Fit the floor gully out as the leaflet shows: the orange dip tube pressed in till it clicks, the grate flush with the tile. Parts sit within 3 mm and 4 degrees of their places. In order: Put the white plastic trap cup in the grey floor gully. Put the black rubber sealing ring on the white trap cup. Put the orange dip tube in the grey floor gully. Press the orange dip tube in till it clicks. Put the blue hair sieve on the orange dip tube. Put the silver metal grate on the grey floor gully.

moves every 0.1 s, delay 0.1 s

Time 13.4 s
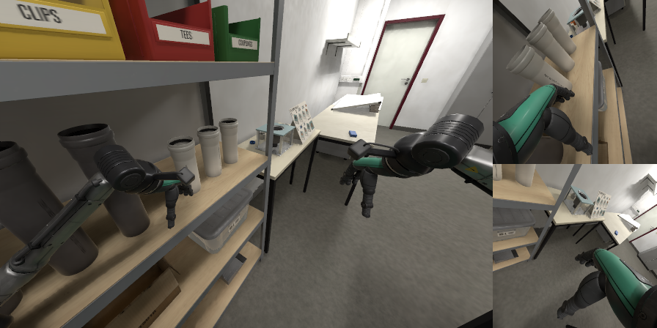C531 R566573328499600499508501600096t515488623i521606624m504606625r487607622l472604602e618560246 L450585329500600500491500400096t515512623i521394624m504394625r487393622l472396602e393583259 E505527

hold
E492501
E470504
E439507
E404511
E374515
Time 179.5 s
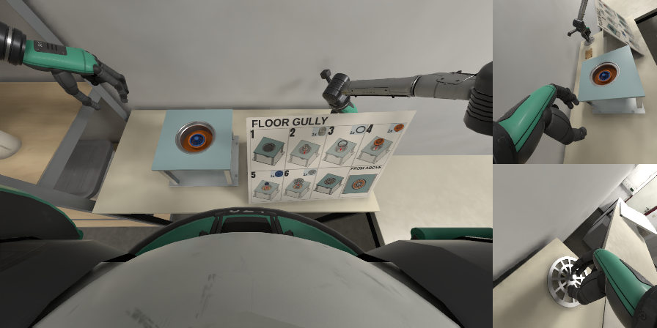C564 R589635363499600500598501518028t511529624i521572625m504572626r490540566l479539560e592538294 L411573326500600500414500449047t515484625i524422625m506422625r490460566l479461560e383567245 E500562

R502490500
R502490500
R502491500
R501492500
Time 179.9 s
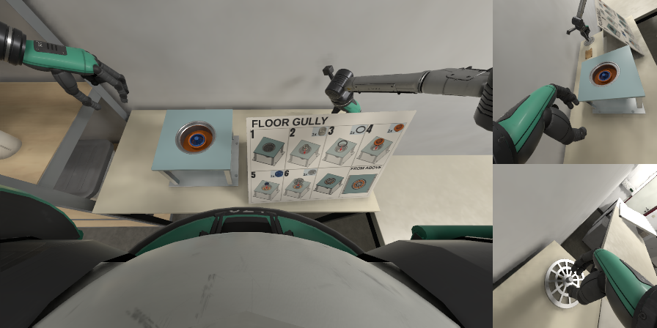C564 R590632363499600500598501518028t511529624i521572625m504572625r490540566l479539560e594536293 L411573326500600500414500449047t515484625i524422625m506422625r490460566l479461560e383567245 E500562

R501494500
R501495500
hold
hold
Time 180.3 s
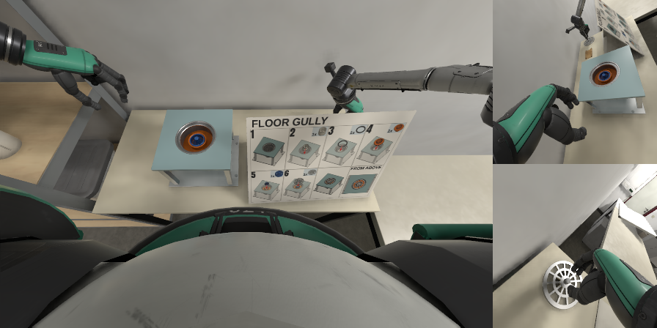C564 R590629363499600500598501518028t511529624i521572625m504572625r490540566l479539560e595535293 L411573326500600500414500449047t515484625i524422625m506422625r490460566l479461560e383567245 E500562

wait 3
Rt499499501i500502501
Rt500491502i499510502m500492496
Rt501476502i497520501m501478479
Rt504467500i496524499m502472459
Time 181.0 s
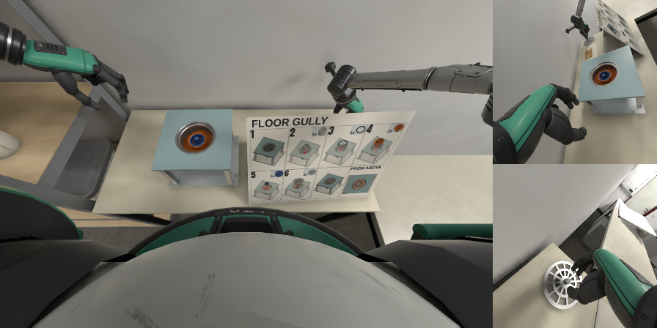C564 R590629363499600500598501518034t511524625i520579627m504567622r490540566l479539560e595535292 L411573326500600500414500449047t515484625i524422625m506422625r490460566l479461560e383567245 E500562

Rt504468497i496523496m501481460
hold
Rm501498491
Rm500500495
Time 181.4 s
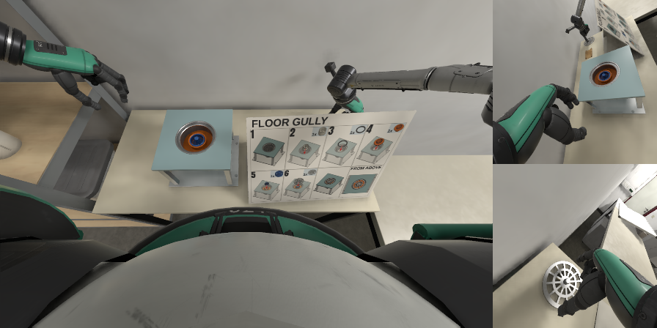C564 R590629363499600500598501518069t515490623i516605624m506543579r490540566l479539560e595535292 L411573326500600500414500449047t515484625i524422625m506422625r490460566l479461560e383567245 E500562

Rm500501496
Rm500501497
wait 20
Rt500502501i500498501
Rt500511501i500487502
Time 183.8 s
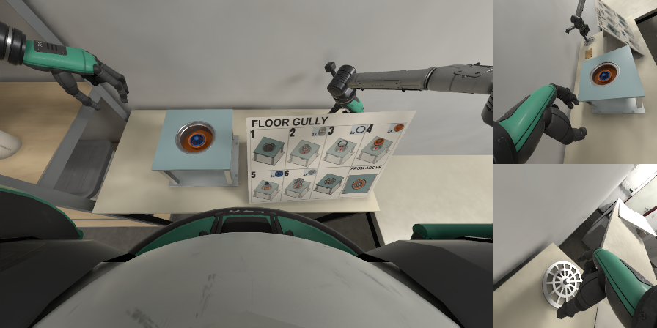C564 R590629363499600500598501518071t515488623i516606623m506543575r490540566l479539560e595535292 L411573326500600500414500449047t515484625i524422625m506422625r490460566l479461560e383567245 E500562

R500501499t500517501i499481502
R501502499
R501503499t500511500i500488500
R501502499t500512500i500489500
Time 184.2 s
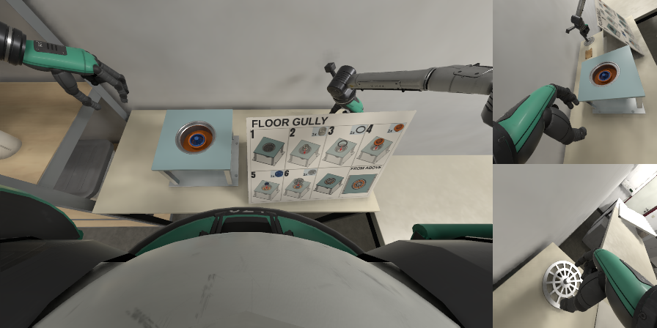C564 R590630363499600500598501518047t515503624i515588625m506543575r490540566l479539560e595535292 L411573326500600500414500449047t515484625i524422625m506422625r490460566l479461560e383567245 E500562

R501502499t500514500i500489500
R501502498t500512500i500488500
R501502498t500510500i500488500
R501503499t500508500i500489500
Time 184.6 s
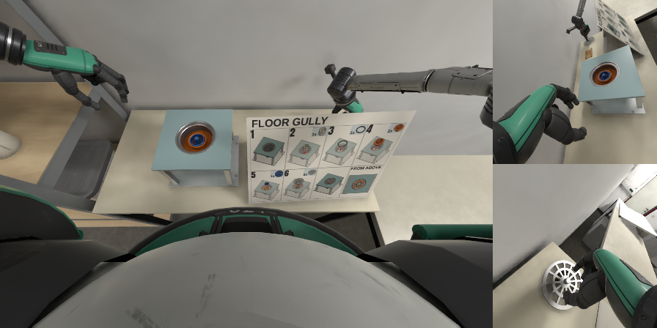C564 R591631362499600500598501518027t515517624i515575626m506543575r490540566l479539560e595536292 L411573326500600500414500449047t515484625i524422625m506422625r490460566l479461560e383567245 E500562

R501503500t500509500i500494500
R501503500t500501500i500496499
R500502500t500508498i501489497m500500498r500500498l500500499
R500503499t500503500i500499500m500500499r500500499l501500500
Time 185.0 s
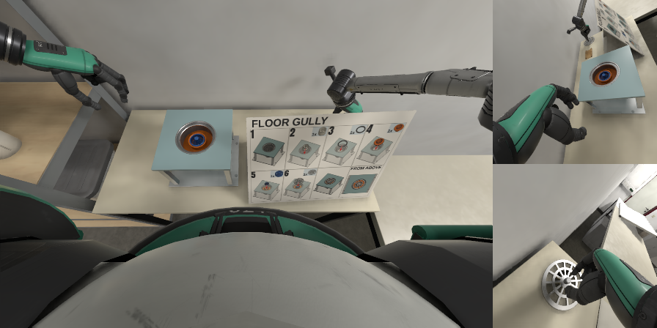C564 R591632362499600500598501518013t515526624i515565625m506543575r490540566l479539560e595536292 L411573326500600500414500449047t515484625i524422625m506422625r490460566l479461560e383567245 E500562

Rt500505499i500497499l500500499
R500503500t501510497i501492497m500500498r500501498l500501498
R500503501t500499500i500501500m500500501r500500501l500500501
R500503500i499506502l500500501
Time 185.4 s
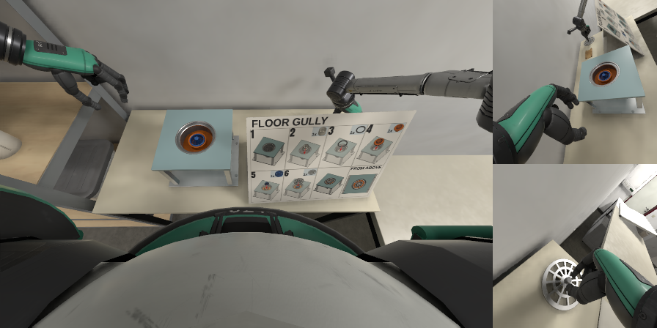C564 R591633362499600500598501518003t515532623i516558624m506543573r490540565l479539558e595537292 L411573326500600500414500449047t515484625i524422625m506422625r490460566l479461560e383567245 E500562

R500502500t499494502
R500502500
R499503500
R499503500
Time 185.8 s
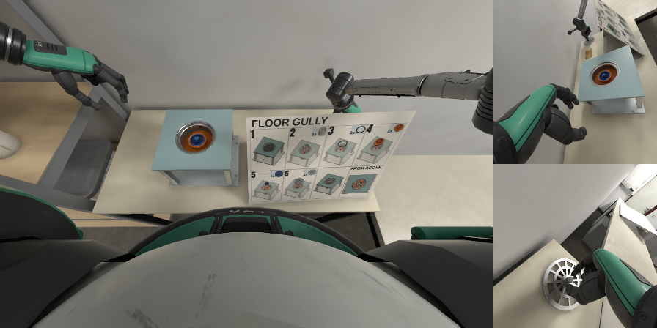C564 R591634362499600500598501518009t515529624i515564625m506543574r490540566l479539559e594538293 L411573326500600500414500449047t515484625i524422625m506422625r490460566l479461560e383567245 E500562

R500503500
R501502500
R500502499
R500502499
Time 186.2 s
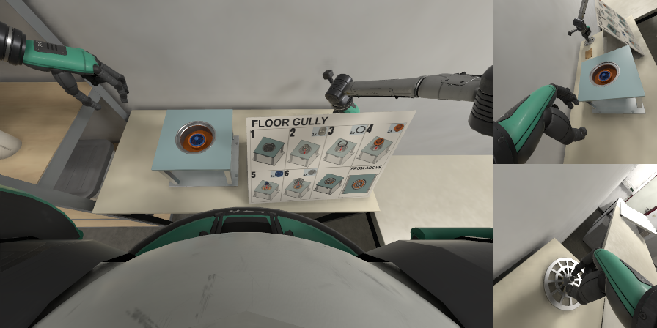C564 R591636362499600500598501518009t515529624i515564625m506543574r490540566l479539559e594538293 L411573326500600500414500449047t515484625i524422625m506422625r490460566l479461560e383567245 E500562

hold
hold
hold
R500500501
hold
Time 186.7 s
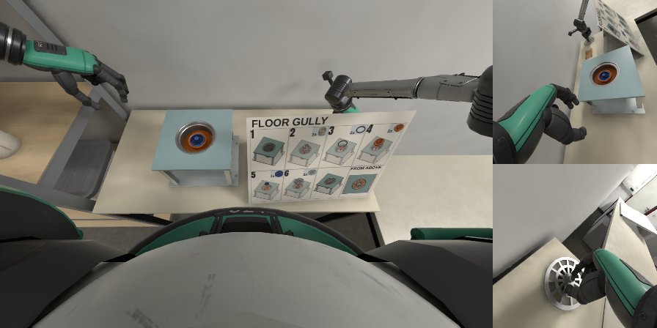C564 R591636362499600500598501518009t515529624i515564625m506543574r490540566l479539559e593539293 L411573326500600500414500449047t515484625i524422625m506422625r490460566l479461560e383567245 E500562

R500500501
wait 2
R500500500
hold
Rt500505500i500495500
hold
Ri500494500
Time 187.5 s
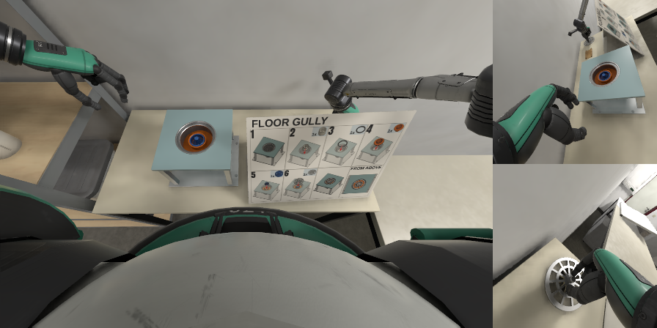C564 R591636362499600500598501518008t515530624i515563626m506543574r490540566l479539559e593539293 L411573326500600500414500449047t515484625i524422625m506422625r490460566l479461560e383567245 E500562

Rt500504500i500499499
Rt500504500
Rt500503499i501493498
Rt501513495i503482494m500500497r500500498l500500498
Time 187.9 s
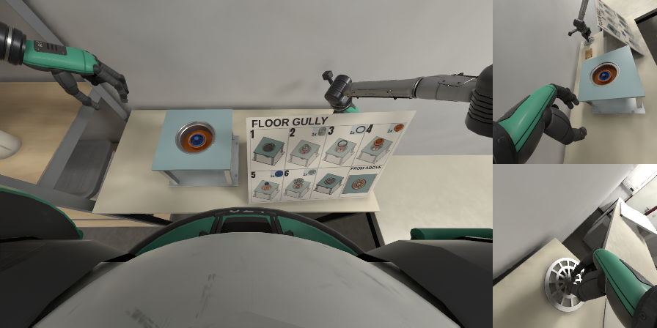C564 R591636362499600500598501518003t515534625i515561625m506543574r490540566l479539559e593539293 L411573326500600500414500449047t515484625i524422625m506422625r490460566l479461560e383567245 E500562

Rt503522490i505473489r500500497l501500497
Rt503526488i505472487m500500497
Rm500500497r500500497l501501497
Rt503526489i505474488m500500497r500500497
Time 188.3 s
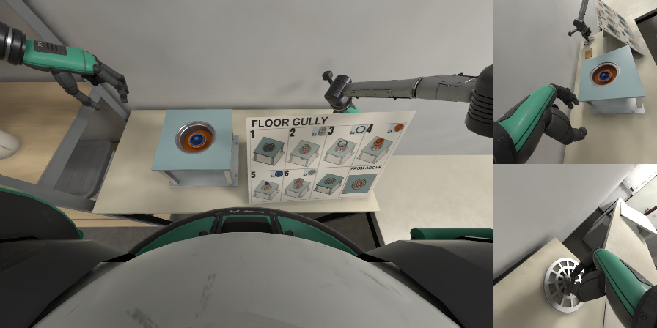C564 R591637362499600500598501518001t515535624i516557625m506544571r490540563l479539557e593539293 L411573326500600500414500449047t515484625i524422625m506422625r490460566l479461560e383567245 E500562

Rm500500497l500500498
Rm500500497r500500497l500500498
hold
R500499500m500500497r500501497l500501498
R500497500
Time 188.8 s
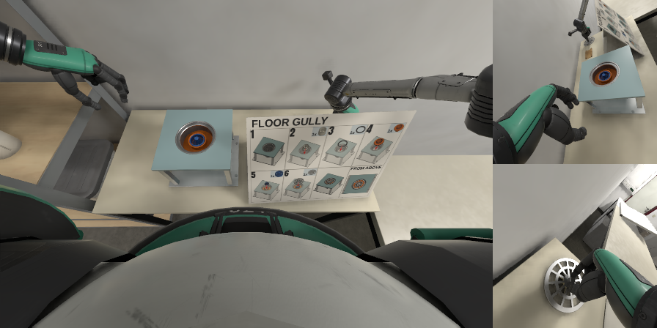C564 R591637362499600500598501518001t515535624i516557625m506544567r490540559l479540554e593539293 L411573326500600500414500449047t515484625i524422625m506422625r490460566l479461560e383567245 E500562

R500495500m500500497l500501498
R501494500r499501498
R501493500
R500493500m500501498r500501499l500501499
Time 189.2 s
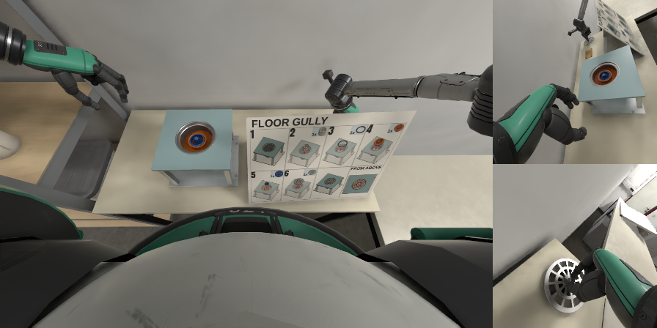C564 R591636362499600500598501518001t515535624i516557625m507544564r490541557l478541552e593538293 L411573326500600500414500449047t515484625i524422625m506422625r490460566l479461560e383567245 E500562

R499492500
R499492500m500501499r500502499
R500492500
R500494500
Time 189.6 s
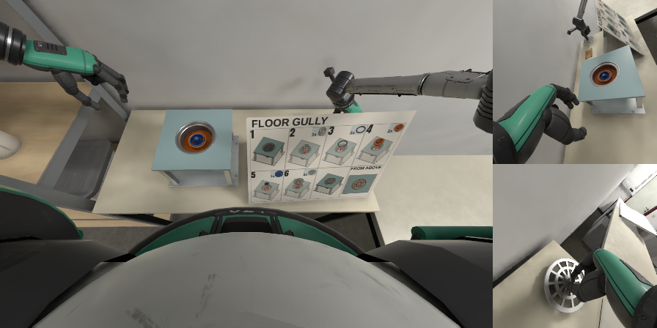C564 R591633362499600500598501518001t515535624i516557625m507545562r490542556l478542551e594537292 L411573326500600500414500449047t515484625i524422625m506422625r490460566l479461560e383567245 E500562

R500495500
hold
R500497499
hold
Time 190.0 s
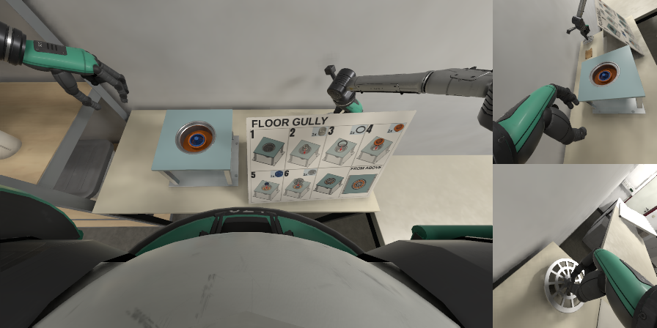C564 R591632362499600500598501518001t515535624i516557625m507545562r490543555l478542551e595536292 L411573326500600500414500449047t515484625i524422625m506422625r490460566l479461560e383567245 E500562

hold
hold
R500496500
R500493500
R500490500t504527488
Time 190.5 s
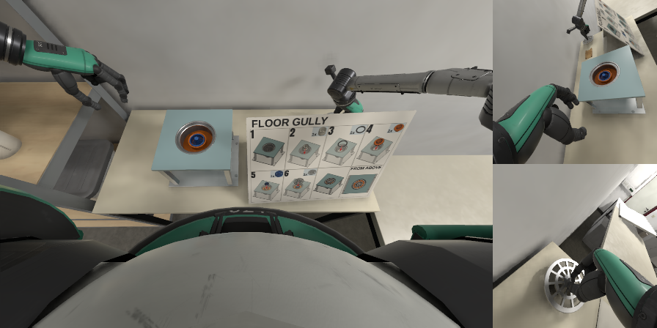C564 R591631362499600500598501518001t515535624i516557625m507545562r490543555l478542551e595536292 L411573326500600500414500449047t515484625i524422625m506422625r490460566l479461560e383567245 E500562

R500489500
R500488500
R500488500
R499489500
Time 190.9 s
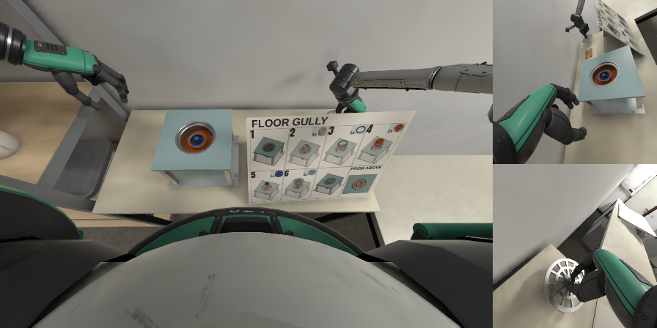C564 R591628362499600500598501518001t515535624i516558625m507545562r490543555l478542551e596534291 L411573326500600500414500449047t515484625i524422625m506422625r490460566l479461560e383567245 E500562

R499490500
R499491499
R500493500
R500495500
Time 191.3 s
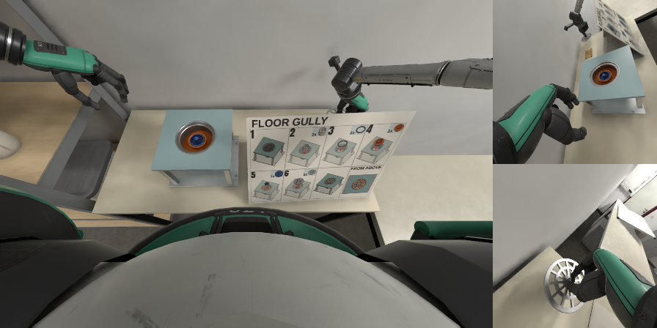C564 R591624362499600500598501518001t515535624i516558625m507545562r490543555l478542551e597532291 L411573326500600500414500449047t515484625i524422625m506422625r490460566l479461560e383567245 E500562

hold
hold
hold
R499492500500499500500
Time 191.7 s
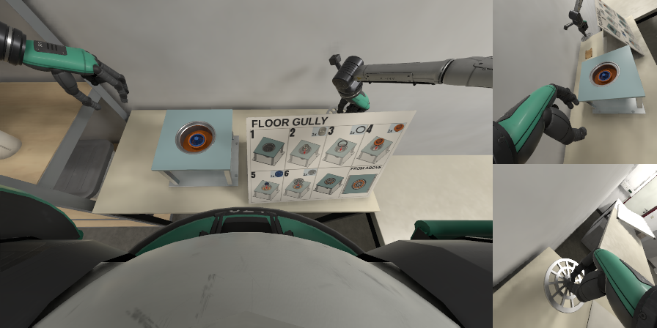C564 R591623362499600500598501518001t515535624i516558625m507545562r490543555l478542551e598532291 L411573326500600500414500449047t515484625i524422625m506422625r490460566l479461560e383567245 E500562

R498484500
R498475501501498500500
R497470501500497500500
R497466501500496500500
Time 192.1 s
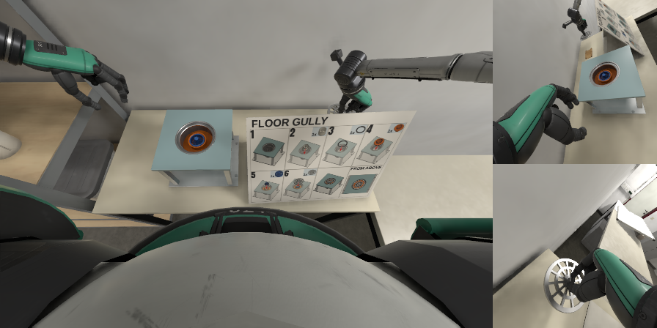C564 R591618363499600501598501520001t515535624i516558625m507545562r490543555l478542551e599529290 L411573326500600500414500449047t515484625i524422625m506422625r490460566l479461560e383567245 E500562

R497465501500496500500e506483495
R495468501500496500500e504483496
R491471501500496500500
R485476499500495500500
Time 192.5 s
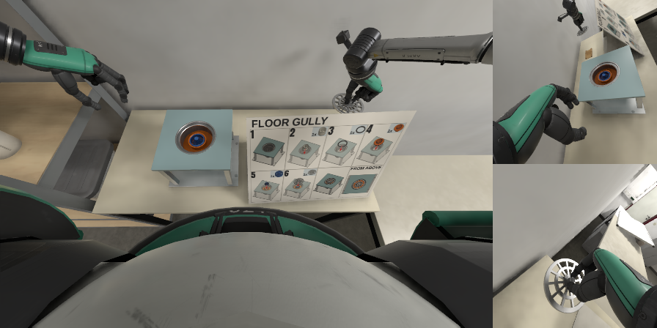C564 R589605363499600501597500525001t515535624i516558625m507545562r490543555l478542551e602523287 L411573326500600500414500449047t515484625i524422625m506422625r490460566l479461560e383567245 E500562

R480480499500495500500
R474486499500494500500
R470490499500493500500
R468492498500492500500
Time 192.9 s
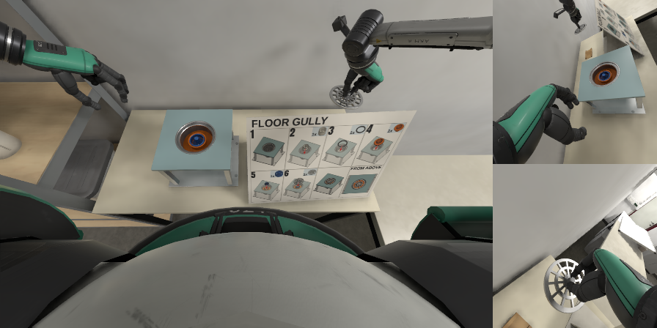C564 R582597363499600501595500532001t515535624i516558625m507545562r490543555l478542551e602519287 L411573326500600500414500449047t515484625i524422625m506422625r490460566l479461560e383567245 E500562

R467492498500492500500
R467492499500493500500
R467493499500493500500
R467493499499493500500
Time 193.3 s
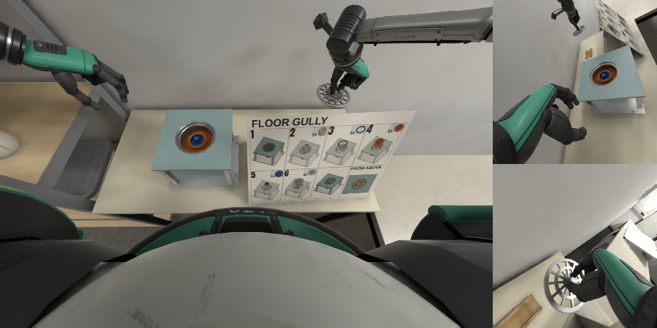C564 R569595362499600501591500542001t515535624i516558625m507545562r490543555l478542551e598518290 L411573326500600500414500449047t515484625i524422625m506422625r490460566l479461560e383567245 E500562

R467493499499492501500
R467492499500492501500
R467492499500493501500
R467492498500493500500
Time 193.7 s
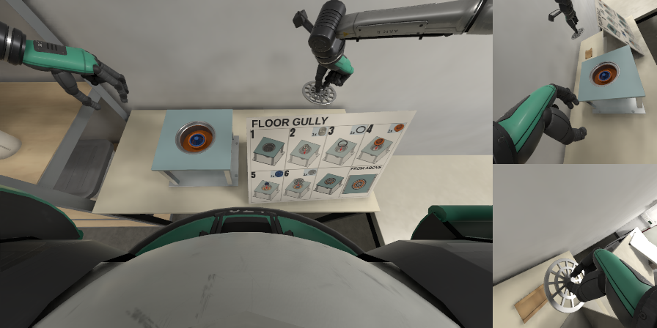C564 R556592362499600500586501551001t515535624i516558625m507545562r490543555l478542551e593517293 L411573326500600500414500449047t515484625i524422625m506422625r490460566l479461560e383567245 E500562

R467493498500493500500
R467493498500492500500
R466493498500492500500e483493507
R467494497500492500500
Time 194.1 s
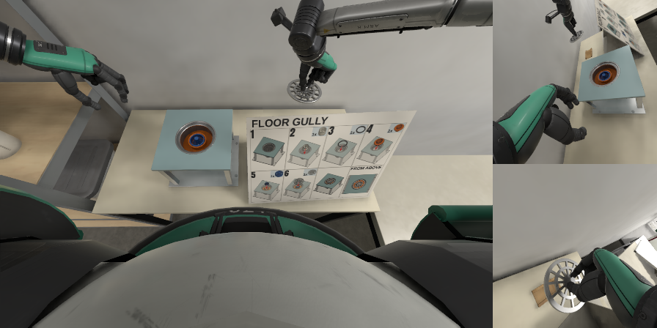C564 R543590361499600500580501559001t515535624i516558625m507545562r490543555l478542551e587516297 L411573326500600500414500449047t515484625i524422625m506422625r490460566l479461560e383567245 E500562

R467496496500491500500
R468497496500491500500
R469497495500490501500
R469497495500490501500
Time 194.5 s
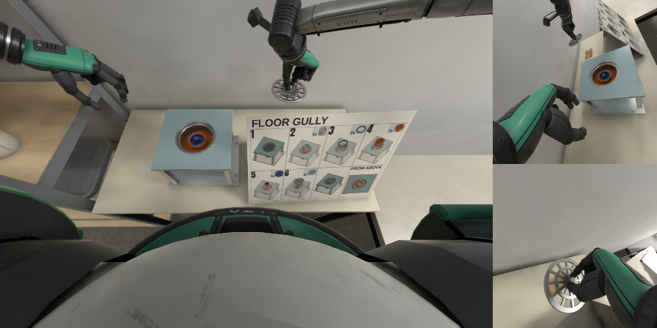C564 R529589360499600500573501569001t515535624i516558625m507545562r490543555l478542551e581514299 L411573326500600500414500449047t515484625i524422625m506422625r490460566l479461560e383567245 E500562

R467498494500490500500
R466499494501490500500
R466499494501489500500
R467499495500489500500
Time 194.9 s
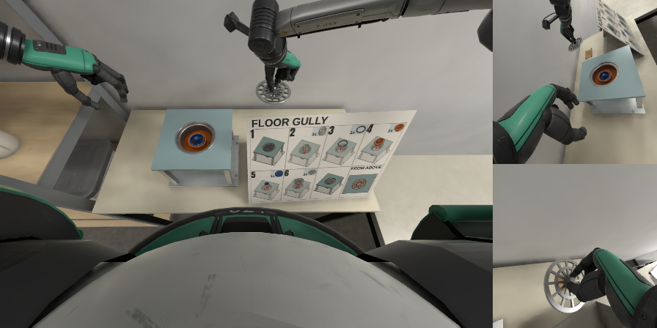C564 R516588357499600500562501578001t515535624i516558625m507545562r490543555l478542551e574514302 L411573326500600500414500449047t515484625i524422625m506422625r490460566l479461560e383567245 E500562

R467498496500489500500
R468498496500490501500t505526488
R468498495500490501500
R467499495500490500500
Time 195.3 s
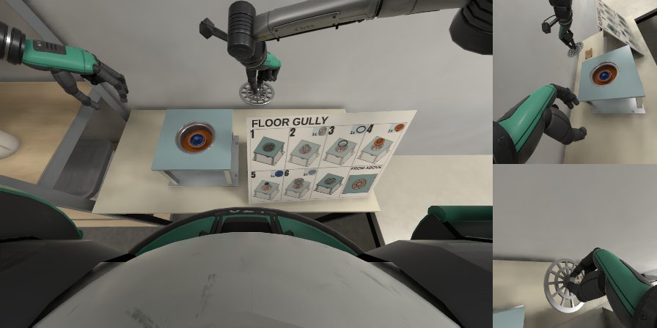C564 R503588355499600500550501587001t515535624i516558625m507545562r490543555l478542551e567514304 L411573326500600500414500449047t515484625i524422625m506422625r490460566l479461560e383567245 E500562

R466500494500489500500
R467500493500489500500
R468499493500490501500
R470499491500490501500
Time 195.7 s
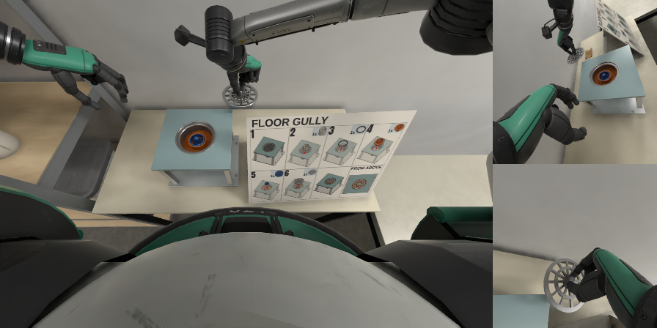C564 R490589353499600499537501593001t516535623i516558625m507545562r490543555l478542551e559515305 L411573326500600500414500449047t515484625i524422625m506422625r490460566l479461560e383567245 E500562

R472499488501491500500
R474499484501492500500
R475499479500492500500
R478500476500493501500
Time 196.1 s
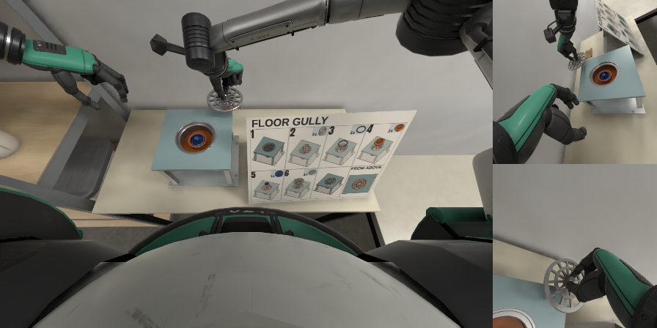C564 R478589348499600500525500597001t516535623i516558625m507545562r490543555l478542551e552516305 L411573326500600500414500449047t515484625i524422625m506422625r490460566l479461560e383567245 E500562

R480500473500494501500
R482500472500494500500
R483500472500494500500
R483501473500495500500
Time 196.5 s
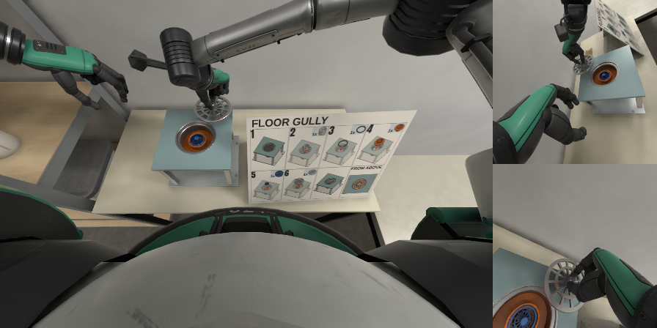C564 R470589338499600500516501599001t516535623i516558625m507545562r490543555l478542551e548515305 L411573326500600500414500449047t515484625i524422625m506422625r490460566l479461560e383567245 E500562

R482501473500495500500
R481502474499494500500e488508500
R482503475499494500500e490516501
R485506479500495500500e491521501
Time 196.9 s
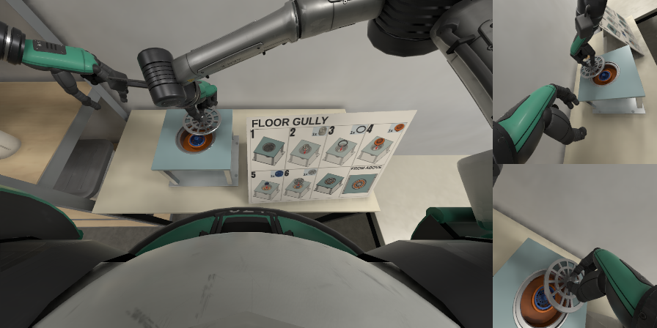C564 R463590327499600500508501600001t516535623i516558625m507545562r490543555l478542551e543516304 L411573326500600500414500449047t515484625i524422625m506422625r490460566l479461560e383567245 E500562

R488506483500497500500e492520500
R493508488500498500500e495519500
R496508492t503526489e497516500
R498504496e499509500
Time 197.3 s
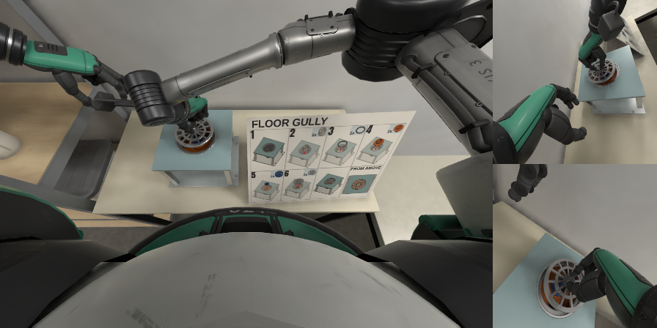C564 R458594320499600499503501600001t516535623i516558625m507545562r490543555l478542551e540525305 L411573326500600500414500449047t515484625i524422625m506422625r490460566l479461560e383567245 E500562

hold
hold
hold
R501499500500499500500
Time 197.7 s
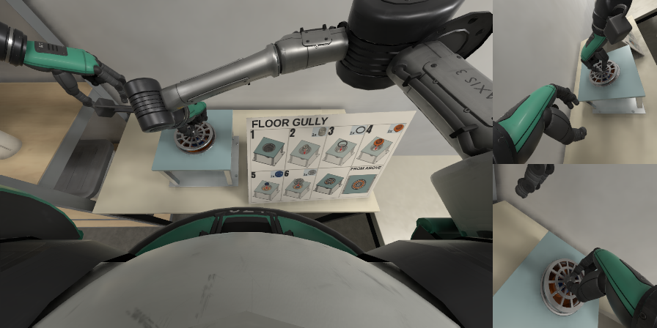C564 R457595319499600499503501600001t516535624i516558625m507545562r490543555l478542551e540527305 L411573326500600500414500449047t515484625i524422625m506422625r490460566l479461560e383567245 E500562

R501500500501498500500e505507501
R502501500502498500500e506511501
R502502499502497500500e506512501
R501502500502497501500e505509500
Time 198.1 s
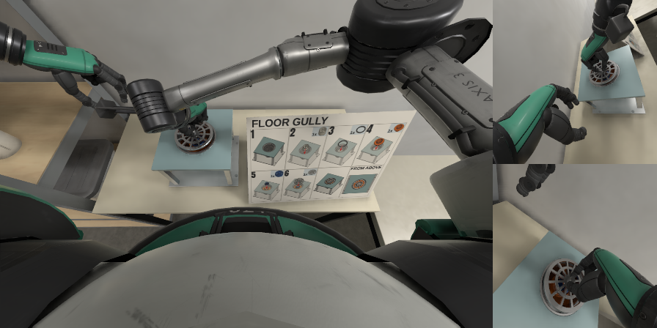C564 R458595319499600500501500600001t516535624i516558625m507545562r490543555l478542551e541529305 L411573326500600500414500449047t515484625i524422625m506422625r490460566l479461560e383567245 E500562

R501503500502497500500
R501502500502498500500e503505500
R501502499501498500500
R501502499
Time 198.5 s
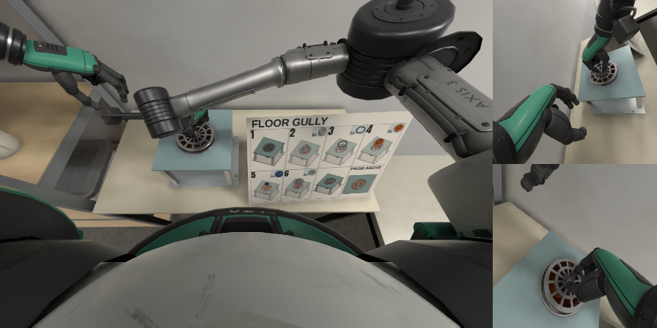C564 R458597320499600503497497600001t516535624i516558625m507545562r490543555l478542551e542532305 L411573326500600500414500449047t515484625i524422625m506422625r490460566l479461560e383567245 E500562

R501502500
R501503500
R500502500
R500501500
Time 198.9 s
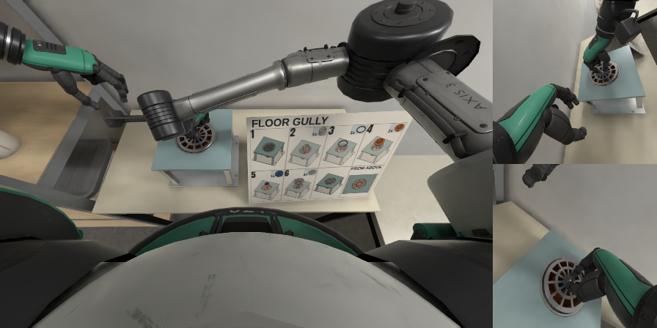C564 R459598320499600503496497600001t516535624i516557625m507545562r490543555l478542551e543533305 L411573326500600500414500449047t515484625i524422625m506422625r490460566l479461560e383567245 E500562

R501501500
R501502500
hold
R501502500500500500500
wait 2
R500501500e499506499
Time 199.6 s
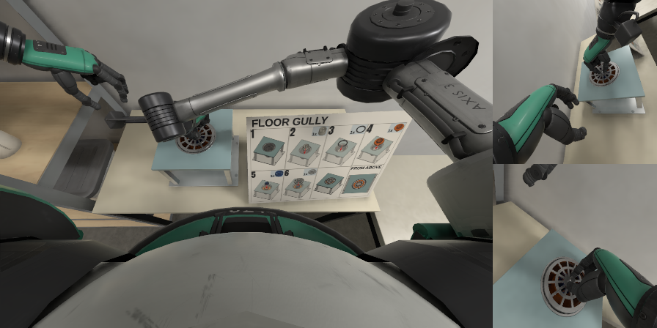C564 R458598320499600504496496600001t516535624i516557625m507545562r490543555l478542551e543533305 L411573326500600500414500449047t515484625i524422625m506422625r490460566l479461560e383567245 E500562

R499501499t502526489e500509499
R498501499e500510499
Re500509499
hold
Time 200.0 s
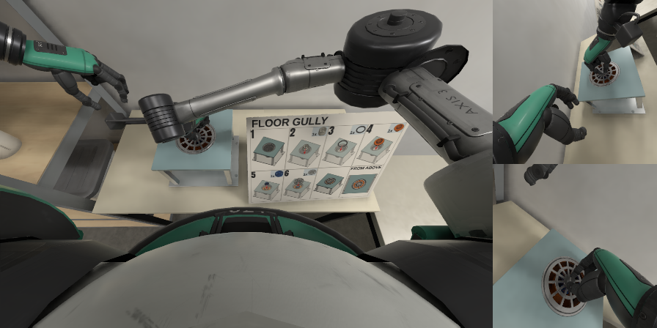C564 R458599319499600503496497600001t515535624i516557625m507545562r490543555l478542551e543536305 L411573326500600500414500449047t515484625i524422625m506422625r490460566l479461560e383567245 E500562

hold
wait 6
R500501500t501514495i502486495
Rt501500500i500499500
Rt500499500i500501500
